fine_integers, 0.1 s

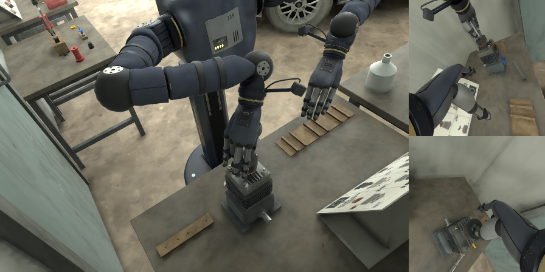R 499 -192 273, 0 0 -100, 53 -85 0, 52, tips 14 39 123, 21 105 124, 4 107 126, -13 55 122, -28 104 102. L 440 75 248, 3 -19 -98, -47 87 -18, 96, tips 15 14 122, 21 -109 123, 4 -109 124, -13 -109 121, -28 -107 100. Base. Camera 896 -456 894, -63 25 -74, 52 84 -16
49911,-19243,27272,30196,8576,51,5222,1365,3879,12323,2094,10527,12437,400,10675,12552,-1299,5493,12171,-2825,10435,10224,44005,7522,24756,7540,-30235,2964,9600,1532,1444,12171,2132,-10851,12314,372,-10886,12388,-1284,-10941,12078,-2789,-10676,9999,0,0,0

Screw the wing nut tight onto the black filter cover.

49882,-19186,27282,30196,8560,47,3401,1965,5279,12023,2088,10496,12456,405,10684,12553,-1199,5993,12171,-2800,10415,10232,43995,7535,24759,7539,-30236,2967,9600,1535,1454,12168,2137,-10846,12316,368,-10890,12383,-1281,-10959,12072,-2806,-10716,9942,-1,1,0
